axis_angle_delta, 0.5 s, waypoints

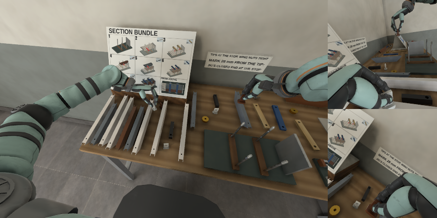R 482 -187 223, 5 24 -97, 100 -2 5, 0, tips 13 32 105, 17 45 106, 4 46 105. L 482 146 109, -43 -49 -76, -57 80 -19, 0, tips 13 -33 104, 18 -46 105, 3 -45 105. Base. Head 12 46. Camera 124 16 548, 61 14 -78, 20 -98 -2

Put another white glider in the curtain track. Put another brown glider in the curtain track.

right position: 0.0 0.0 0.0; gripper: 0.1; thumb: 0.1 1.1 -0.3; index: 0.0 -1.0 -0.4; middle: -0.1 -0.2 -0.1
left position: 0.2 1.4 7.3; rotation: 0.02 0.09 1.00 19.9; gripper: 0.0; thumb: 0.1 -1.0 -0.3; index: -0.1 0.6 -0.2; middle: 0.0 0.3 -0.1
base: 0.0 0.0 0.0
head: 0.2 -0.1
